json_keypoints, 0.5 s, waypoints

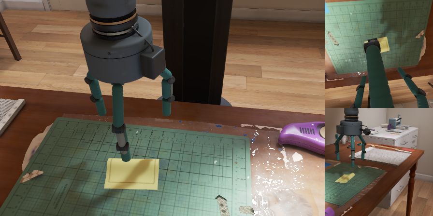R 648 -56 102, 0 0 -100, 60 -80 0, 128. Camera 1009 82 498, -72 -16 -68, -17 98 -4
{"arm": {"points": [647.8, -56.0, 221.7, 603.7, 3.3, 101.7, 692.7, -114.5, 101.7]}}

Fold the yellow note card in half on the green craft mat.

{"done": true}
